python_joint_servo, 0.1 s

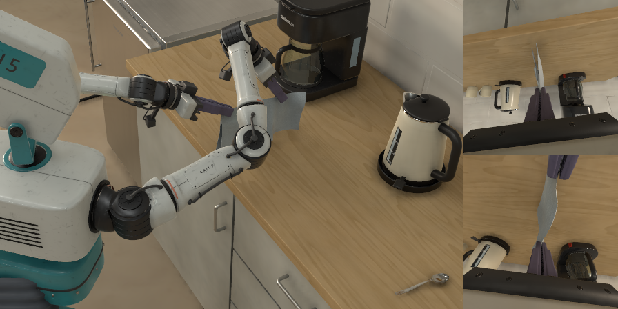R joints 101 44 -71 70 -126 107 -117, 612 -457 1029, 33 -44 -84, 77 64 -3, 2. L joints 105 -14 -89 73 -121 46 -121, 510 -331 1027, 54 -69 -48, 76 65 -8, 3. Torso joints 236. Camera -942 -681 2126, 75 17 -64, 25 -97 3
right.servo_j([1.755, 0.775, -1.244, 1.219, -2.196, 1.869, -2.044])
right.gripper.move(0.002)
left.servo_j([1.825, -0.248, -1.547, 1.266, -2.112, 0.795, -2.118])
left.gripper.move(0.003)
torso.move(0.236)

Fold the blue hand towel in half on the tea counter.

left.servo_j([1.824, -0.248, -1.547, 1.266, -2.113, 0.795, -2.117])
